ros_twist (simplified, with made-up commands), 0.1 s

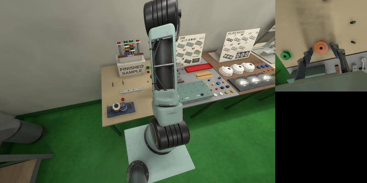R 411 -174 23, -1 0 -100, 100 0 -1, 73. Base. Camera -11 119 704, 54 -13 -83, -23 -97 0

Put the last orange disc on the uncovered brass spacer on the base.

twist: {linear: {x: 0.000, y: 0.000, z: 0.000}, angular: {x: 0.00, y: 0.00, z: 0.00}}
gripper: {position: 0.047}
cmd_vel: {linear: {x: 0.000, y: 0.000}, angular: {z: 0.00}}
